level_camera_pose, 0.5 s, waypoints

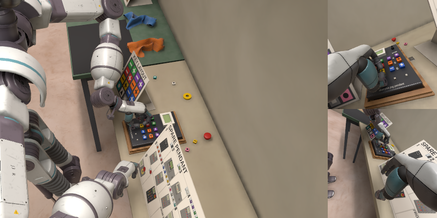R -136 1217 699, 2 100 6, 37 -6 93, 70, tips 21 13 153, 30 103 155, 6 104 155. L -87 1269 1043, 24 97 -9, -91 19 -36, 3, tips 25 -40 133, 27 -72 136, 9 -56 79. Base. Camera 2094, 1 74 67, 100 -1 0
R466804425502600506537494593070t500500500i500500500m500500500 L478817511524597491409519464003t500500500i500500500m500500500 B500500500

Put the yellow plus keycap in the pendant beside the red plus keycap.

L478817511524597491409519464006t500502500i500499500m500501501
